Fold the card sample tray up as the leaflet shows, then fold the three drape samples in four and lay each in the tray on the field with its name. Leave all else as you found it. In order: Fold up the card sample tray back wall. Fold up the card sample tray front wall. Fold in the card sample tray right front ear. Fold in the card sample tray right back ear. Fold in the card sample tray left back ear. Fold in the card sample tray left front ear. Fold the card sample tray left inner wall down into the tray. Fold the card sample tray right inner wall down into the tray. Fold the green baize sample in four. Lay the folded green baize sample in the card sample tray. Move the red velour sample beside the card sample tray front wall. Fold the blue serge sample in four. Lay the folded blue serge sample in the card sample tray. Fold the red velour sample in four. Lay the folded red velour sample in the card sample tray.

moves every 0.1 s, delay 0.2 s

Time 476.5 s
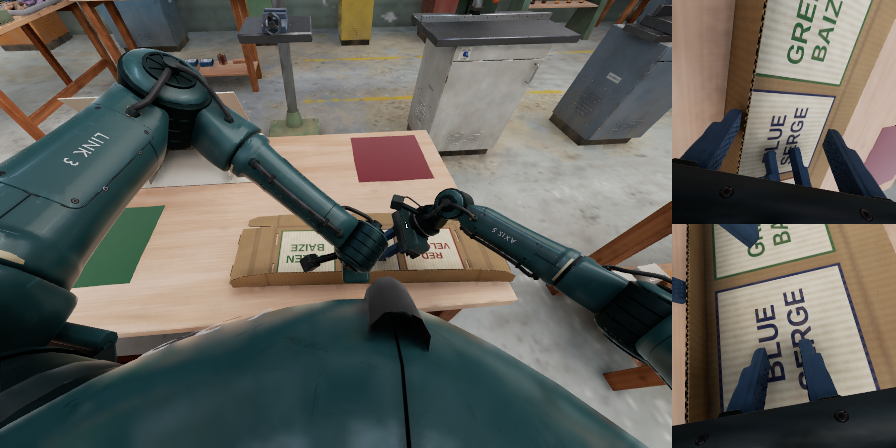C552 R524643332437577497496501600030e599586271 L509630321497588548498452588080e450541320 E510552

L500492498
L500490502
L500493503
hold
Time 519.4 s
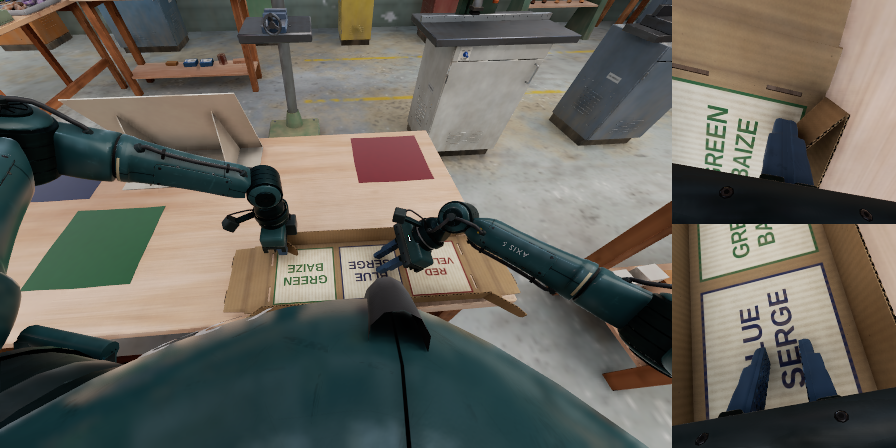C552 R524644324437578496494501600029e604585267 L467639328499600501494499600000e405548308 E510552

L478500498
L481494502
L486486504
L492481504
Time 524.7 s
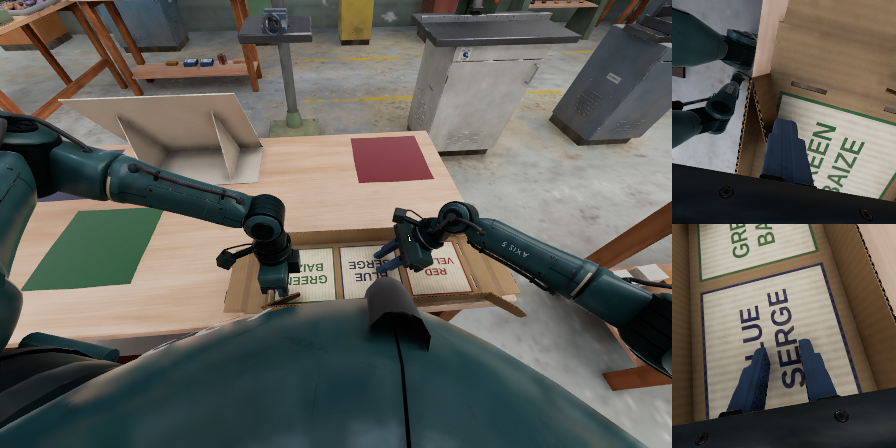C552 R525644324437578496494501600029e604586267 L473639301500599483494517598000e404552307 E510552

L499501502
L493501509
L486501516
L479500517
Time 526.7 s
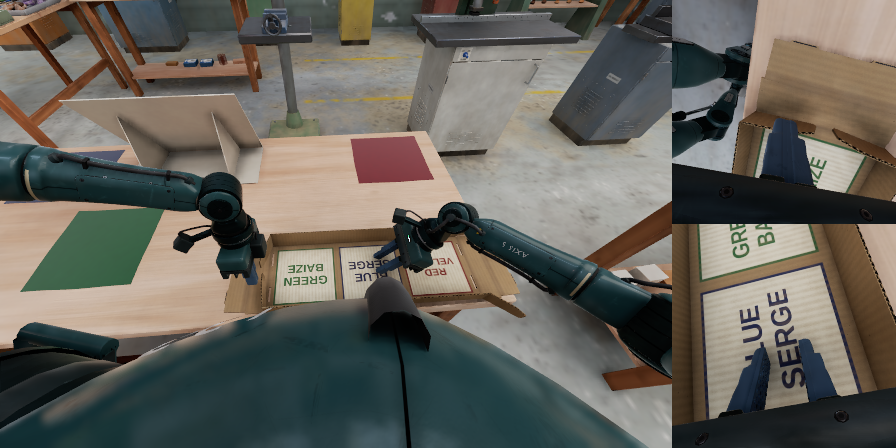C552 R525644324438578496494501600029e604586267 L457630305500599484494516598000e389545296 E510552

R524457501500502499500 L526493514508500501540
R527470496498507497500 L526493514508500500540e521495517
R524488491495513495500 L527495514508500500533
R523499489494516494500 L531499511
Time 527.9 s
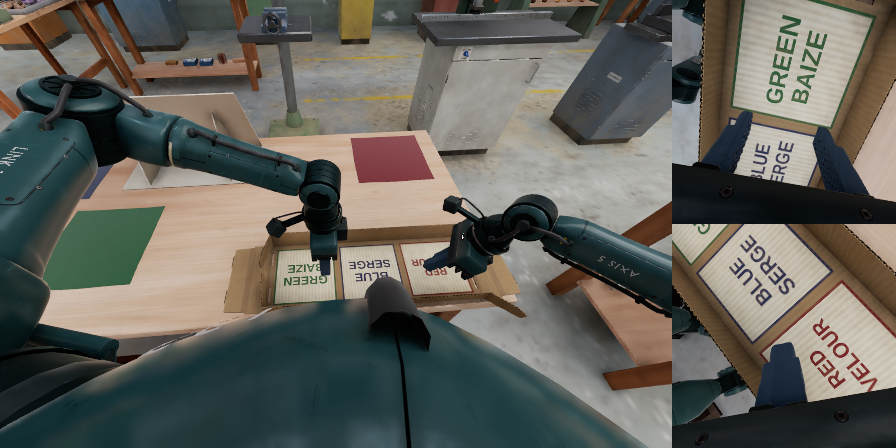C552 R551630313456589509545513589000e623572252 L496627317499600500494500600060e423546316 E510552

R524500487495517493500 L536504504
R524500487494517494500 L532509502
R524500487494517494500 L526515501
R523500487494517494500 L522517501
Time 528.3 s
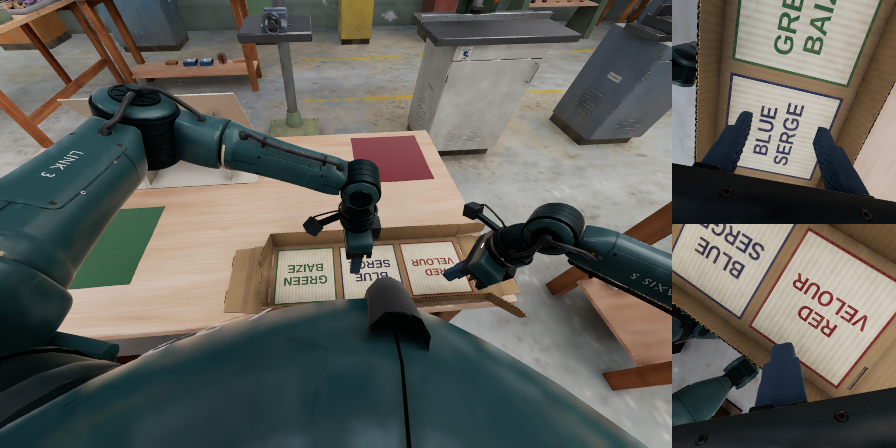C552 R561630308467594512566514574000e627568245 L512629319499600500494500600060e438550318 E510552

R522500486494517493500 L520518502
R523500486495517493500 L514517501
R523500485495517494500 L506516500e509507498
R523500485494517494500 L502515500e506504499
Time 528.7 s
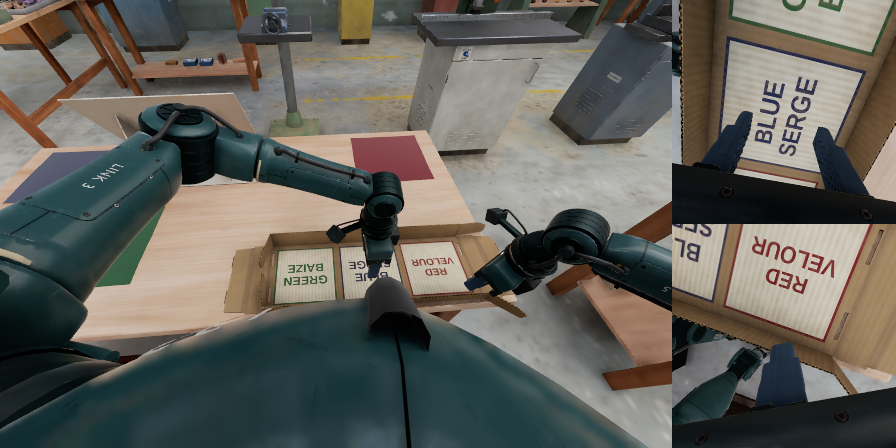C552 R570630303479597511583512554000e630564240 L521636319499600500494500600060e449555318 E510552

R521500486494517494500 L502514500e504507498
R522499486494517493500 L501509500e501507498
R523499485494517493500 Le500503499
R523500485495517494500
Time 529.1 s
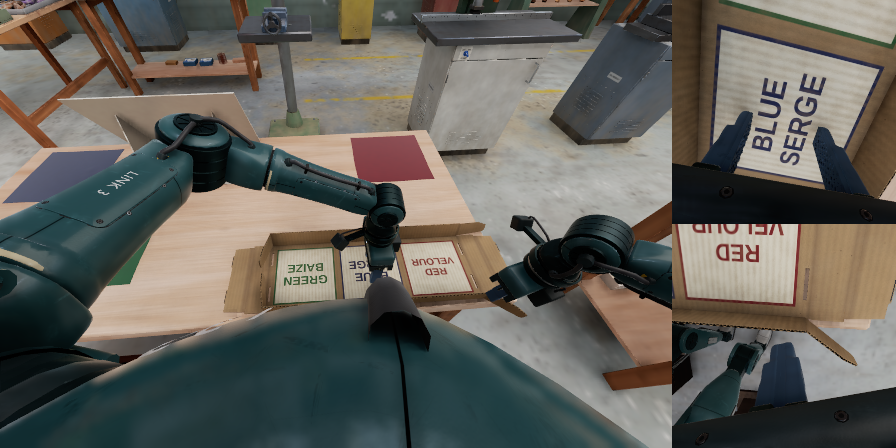C552 R580630296490599507595508530000e632561235 L522642319499600500494500600060e452558317 E510552

R521500487495516494500
R514500492497510496500
hold
hold
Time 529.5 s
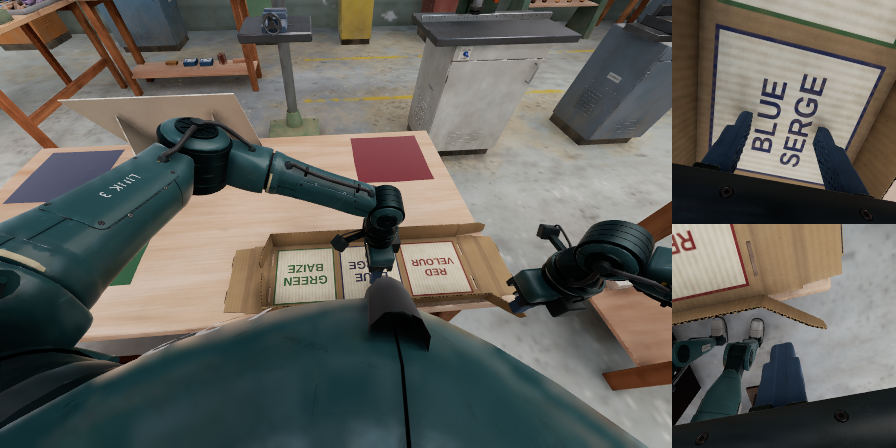C552 R589630291500600501600500507000e633558231 L522642319499600500494500600060e452559317 E510552

R499500500499500500500
hold
hold
hold
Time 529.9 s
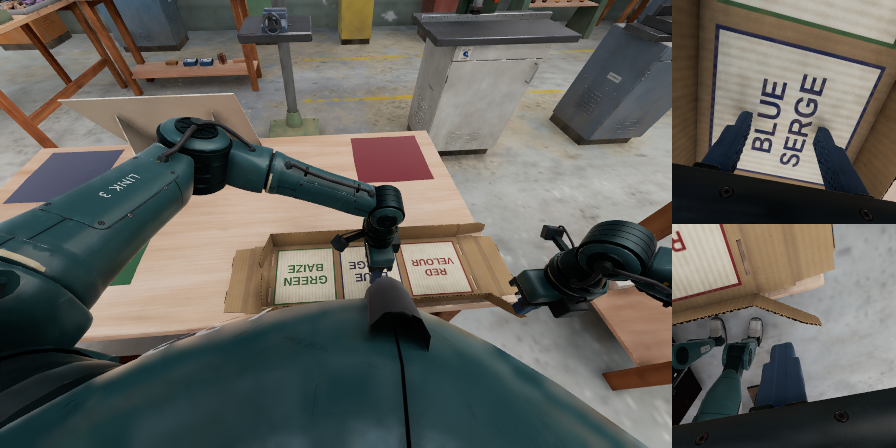C552 R590630290500600500600500506000e633558231 L522642319499600500494500600060e452559317 E510552

hold
L500500499
hold
L500499499
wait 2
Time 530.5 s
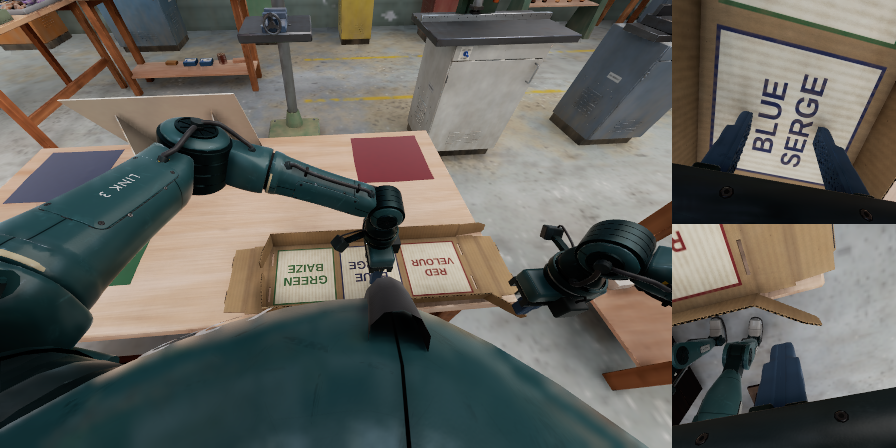C552 R590630290500600500600500506000e633558231 L522642319499600500494500600060e452559317 E510552

hold
L499503500501500500500
L498505500
L498506500
L498505501
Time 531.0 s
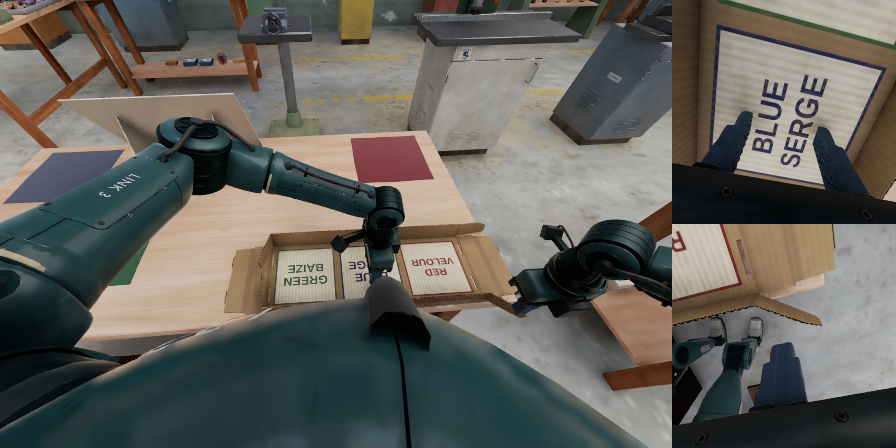C552 R590630290500600500600500506000e633558231 L522643319499600501494499600060e452559317 E510552

L499505500
L499504500
L500504500
L500505501
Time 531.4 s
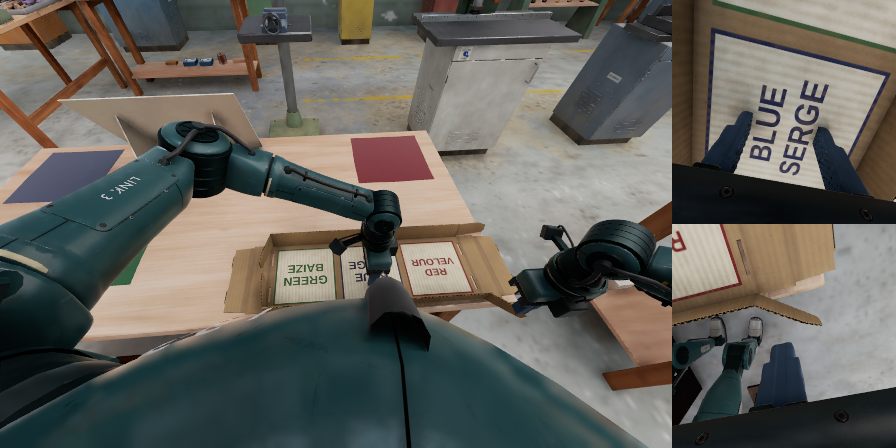C552 R590630290500600500600500506000e633558231 L521645319499600501494499600060e452560316 E510552

L500507501
L500508500
L500509500
L500511501
L500511501500500500500
hold
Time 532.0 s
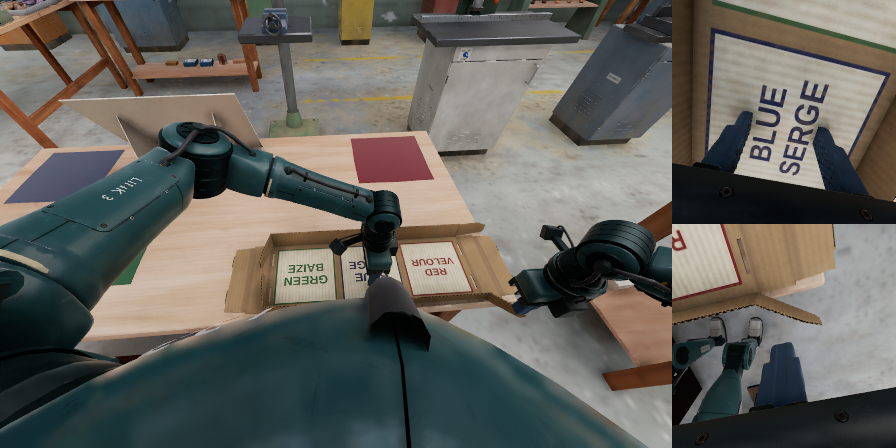C552 R590630291500600500600500506000e633558231 L521645320499600501494499600060e452560317 E510552

hold
R502518504500500501500
R504532506
R505530505
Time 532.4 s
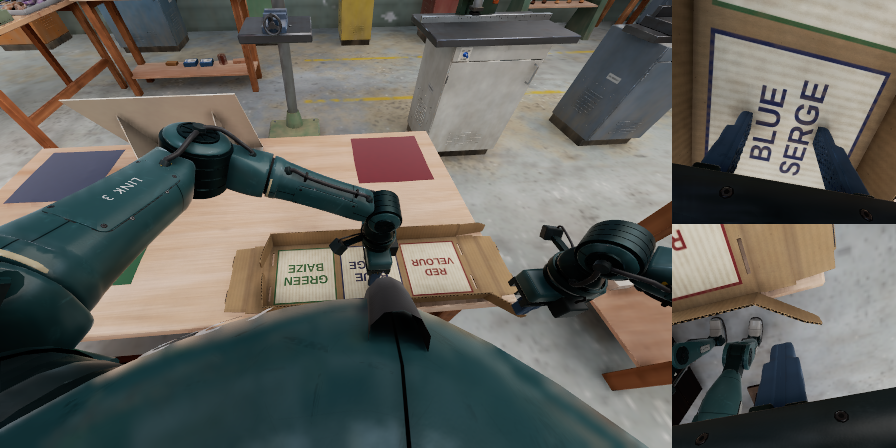C552 R590630291500600500600500506000e633558232 L521645320499600501494499600060e452560317 E510552

R505517506
R508507509
R512502514
R514500518
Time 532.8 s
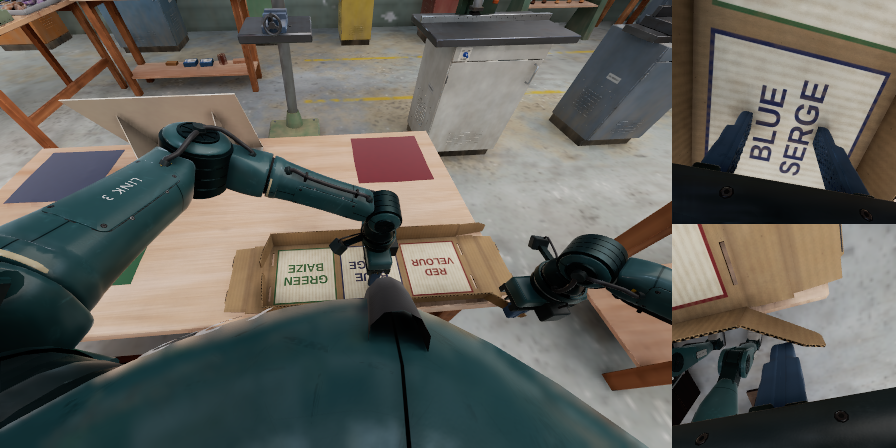C552 R592641293500600500600500506000e632562233 L521645320499600501494499600060e452560317 E510552

R512500520
R508501521
R505501522
R501501522
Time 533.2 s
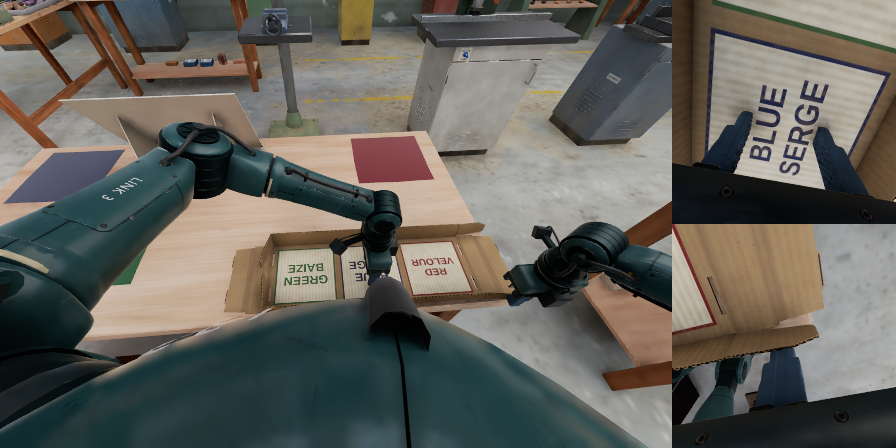C552 R597641300499600500600501506000e631563236 L521645320499600501494499600060e452560317 E510552

R497501522
R493501521
R491500520
R488500518e493504518
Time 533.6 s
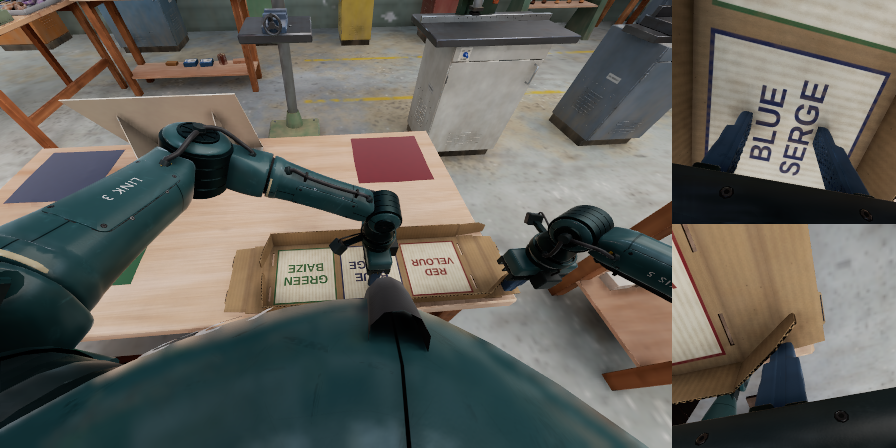C552 R596641309499600500600501506000e629566242 L521645320499600501494499600060e452560317 E510552

R486500516
R484501512
R482501509
R480501506
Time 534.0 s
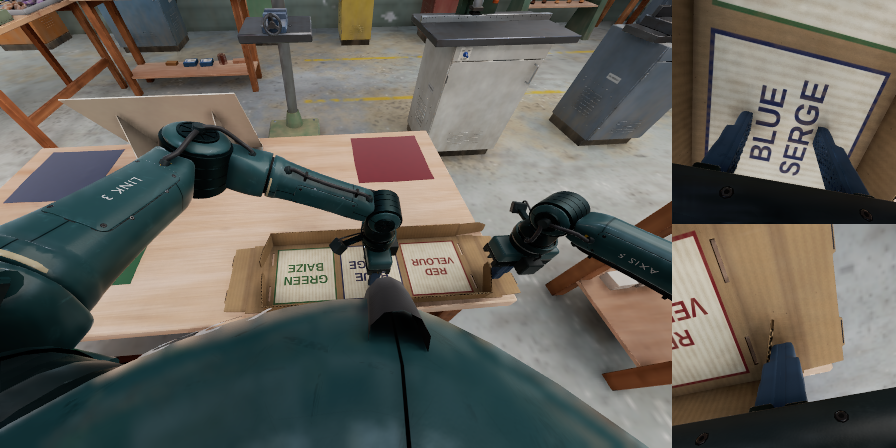C552 R591640315500600500600500506000e626568249 L521644320499600501494499600060e452560317 E510552

R479500503
R480500498
R481501495
R482502492
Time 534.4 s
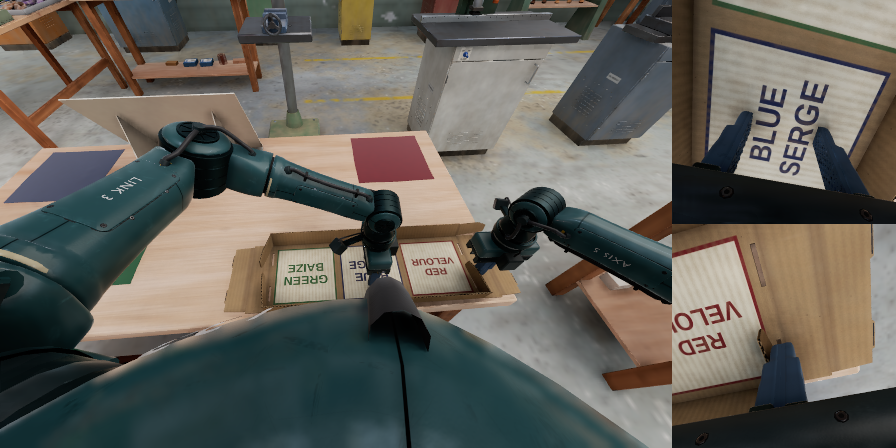C552 R583640317500600500600500506000e623571254 L521644320499600501494499600060e452560317 E510552

R482501489
R486501486
R489501485
R495501490
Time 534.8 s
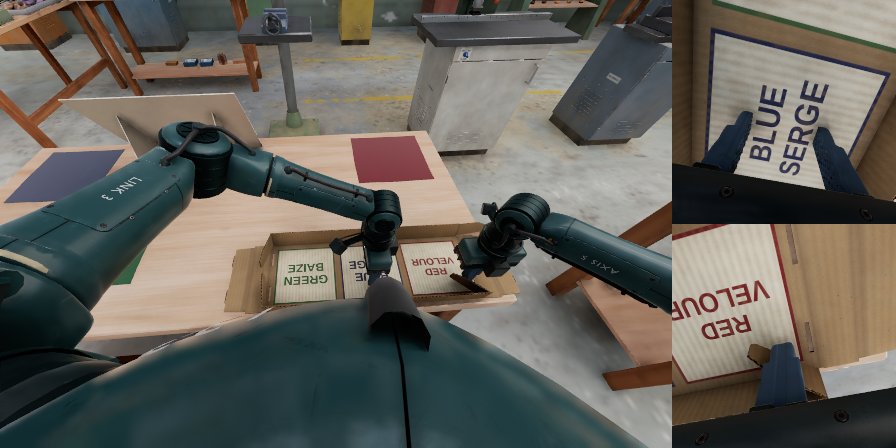C552 R575640312500600501600500506000e622572255 L521644320499600501494499600060e452560317 E510552

R498501497
hold
R501501503
R507501510
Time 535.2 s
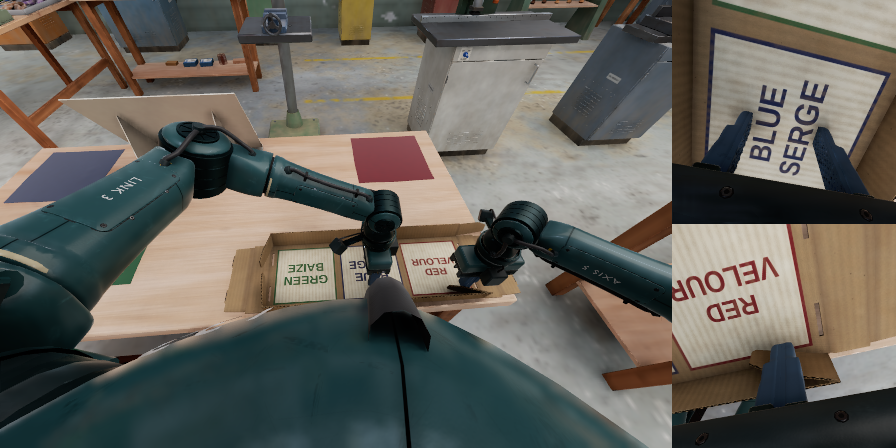C552 R573640309500600501600500506000e622573253 L521644320499600501494499600060e452560317 E510552

R514500517
R519501519
R523502516
R525502510
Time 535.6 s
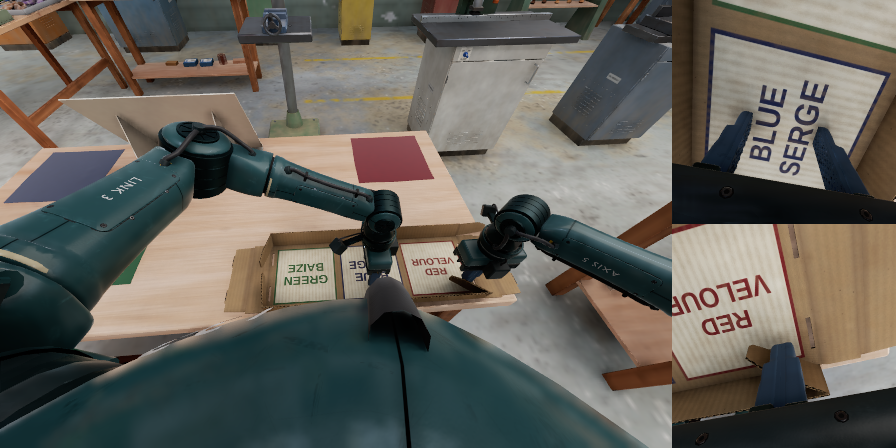C552 R576640313499600500600500506000e622572254 L521644320499600501494499600060e452560317 E510552

R525501505
R521494501
R516486499
R508480499
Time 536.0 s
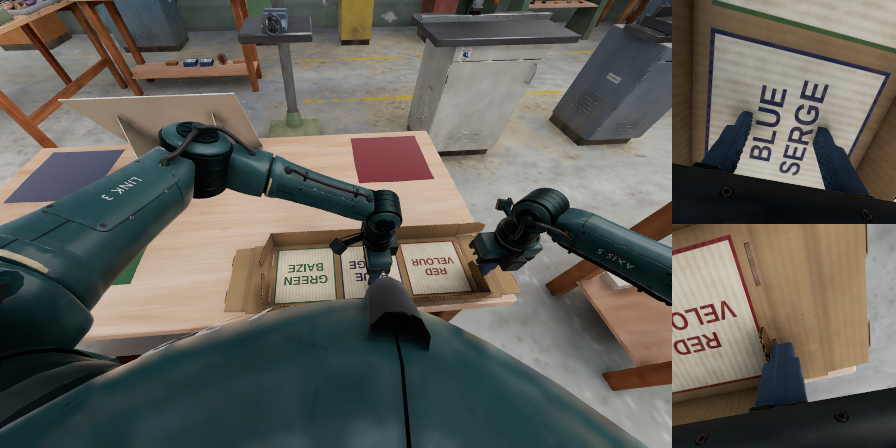C552 R586640316499600500600500506000e623571253 L521644320499600501494499600060e452560317 E510552

R504479500
R501487501
R501496501
hold
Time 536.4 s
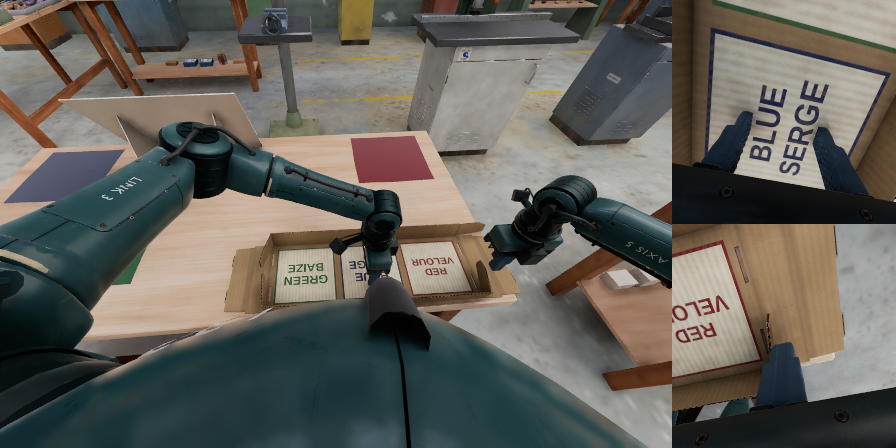C552 R589631316500600501600500506000e626567251 L521644320499600501494499600060e452560317 E510552

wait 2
R500501502
R501502503
hold
R501502502
hold
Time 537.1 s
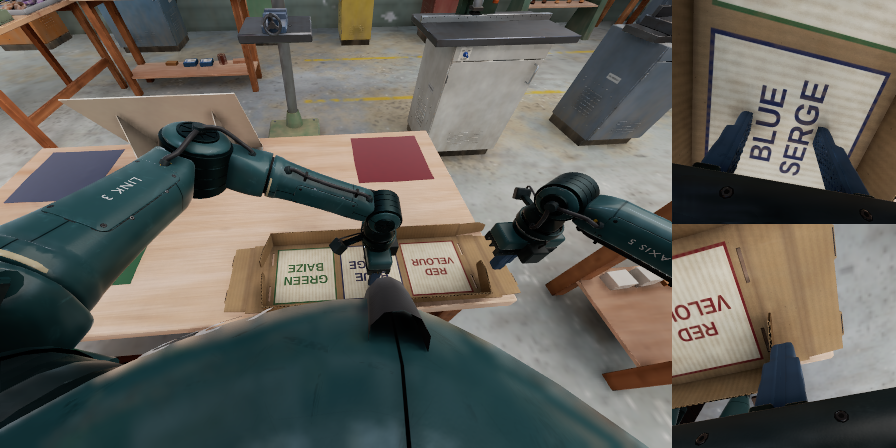C552 R589631316500600500600500506000e626567251 L521644320499600501494499600060e452560317 E510552

hold
R501502521
R502502541
R503501552
R504501552
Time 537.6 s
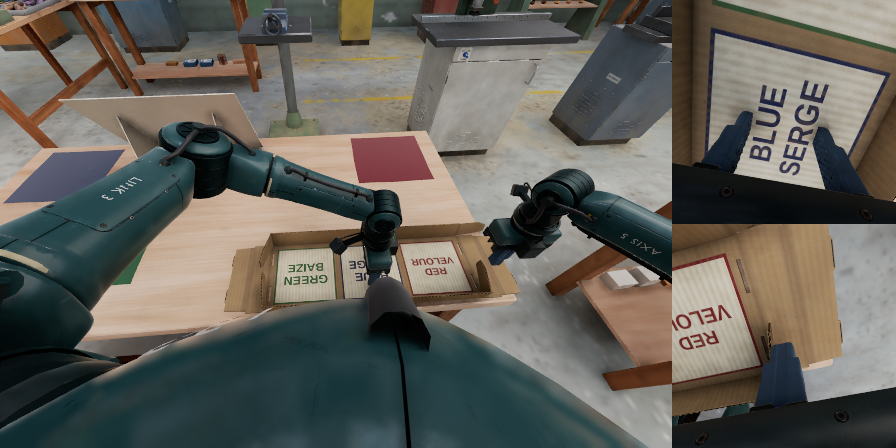C552 R589632322499600500600501506000e625567253 L521644320499600501494499600060e452560317 E510552

R503501553
R503502552
R503502551
R502504548
